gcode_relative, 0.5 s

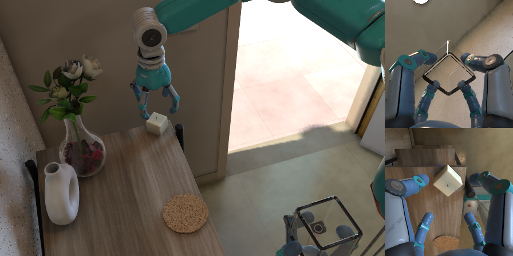R 405 -617 91, 0 1 -100, -70 71 1, 75, tips 0 -44 123, 44 0 123, 0 45 123, -44 0 123. L 345 -61 354, 0 0 100, 0 -100 0, 47, tips 0 31 123, 31 0 123, 0 -30 123, -30 0 123. Camera 550 101 774, -22 -65 -73, -95 32 0

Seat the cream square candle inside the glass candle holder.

T1 G91 G1 X0.7 Y-1.1 Z-14.3 A0.0 B0.0 C0.0 S71.1
T1 M100 (thumb) 0.0 4.1 0.0
T1 M100 (index) -4.3 0.0 0.0
T1 M100 (middle) 0.0 -4.1 0.0
T1 M100 (ring) 3.7 0.0 0.1
T2 G91 G1 X0.0 Y0.0 Z0.0 A0.0 B0.0 C0.0 S32.6
